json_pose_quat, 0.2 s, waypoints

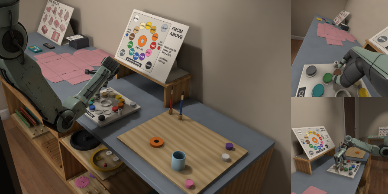R 220 531 50, -25 -1 -97, -20 98 4, 18, tips 21 31 148, 21 81 150, 9 54 76, -13 52 68. Base. Camera 554 -799 831, -5 86 -51, 100 7 2
{"arm": {"position": [0.220, 0.531, 0.050], "rotation": [0.124, 0.103, -0.987, -0.008], "gripper": 0.018, "thumb": [0.021, 0.031, 0.148], "index": [0.021, 0.081, 0.150], "middle": [0.009, 0.054, 0.076], "ring": [-0.013, 0.052, 0.068]}, "base": [0.000, 0.000, 0.000]}

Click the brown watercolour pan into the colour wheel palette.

{"arm": {"position": [0.230, 0.522, 0.080], "gripper": 0.021, "thumb": [0.021, 0.029, 0.148], "index": [0.020, 0.084, 0.149], "middle": [0.009, 0.053, 0.079], "ring": [-0.013, 0.051, 0.071]}, "base": [0.000, 0.000, -0.001]}
